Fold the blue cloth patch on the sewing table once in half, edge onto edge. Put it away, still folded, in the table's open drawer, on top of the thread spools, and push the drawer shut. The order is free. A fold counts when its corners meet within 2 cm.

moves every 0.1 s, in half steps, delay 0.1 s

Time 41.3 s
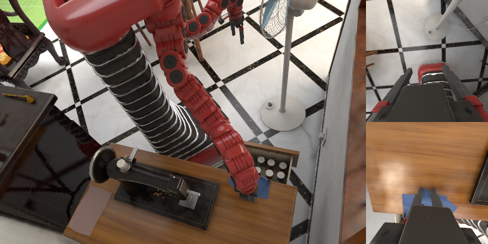C555 R491767326500600500406500534021e471693371 L503762547500600500542500409080e467699515

hold
hold
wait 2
R497506503500500500495
hold
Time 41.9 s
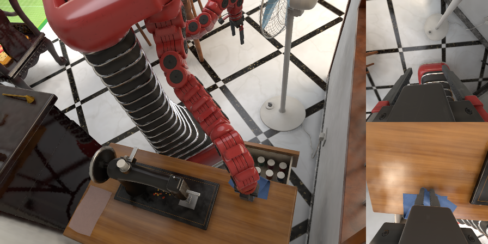C555 R491767325500600500406500534008e471694371 L503762547500600500542500409080e467699515

hold
hold
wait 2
R497506503500500500495
hold
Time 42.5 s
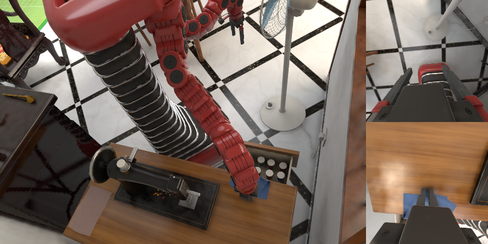C555 R491767325500600499406501534008e471694371 L503762547500600500542500409080e467699515

hold
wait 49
R499506502
R502506501502498501500
R504506501502496501500
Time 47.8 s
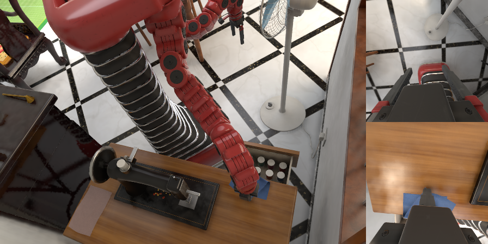C555 R491767325500600499406501534000e471694371 L503762547500600500542500409080e467699515

R506506501502494500500
R508506500500492500500e499490494
R510506500500492500500
R512506499500490500500
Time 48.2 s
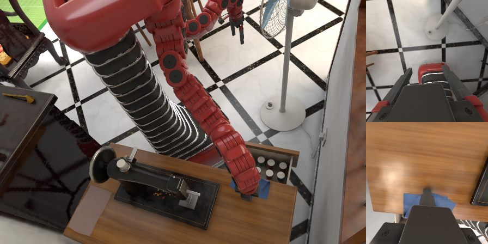C555 R492767325500600500405500531000e471691369 L503762547500600500542500409080e467699515

R514506497500490500500
R512506499500488500500
R513506501500488500500
R515504501500488498500
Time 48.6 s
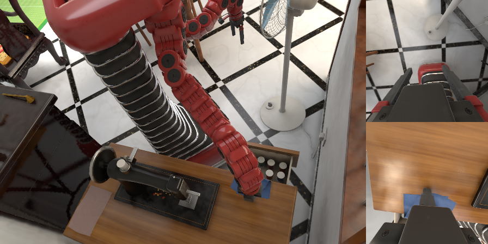C555 R494767325499600500403500525000e472689367 L503762547500600500542500409080e467699515

R516504498500488498500
R516504498500490498500
R514504497500490500500
R512504497500490500500
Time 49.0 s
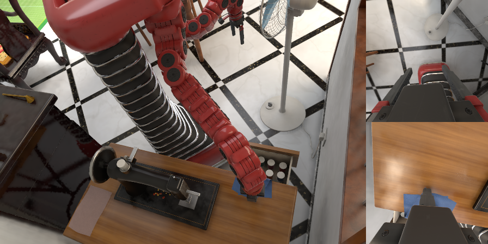C555 R496767324500600500402500519000e472687366 L503762547500600500542500409080e467699515

R510504498
R508504498502494500500
R506504501500494500500
hold
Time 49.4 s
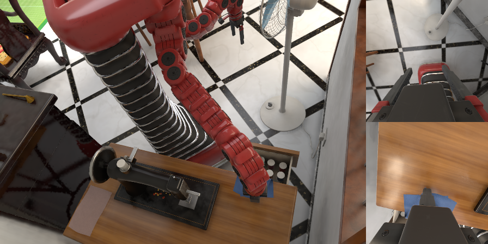C555 R498767323500600500401500515000e473684364 L503762547500600500542500409080e467699515

hold
hold
hold
R498502500
R498498500
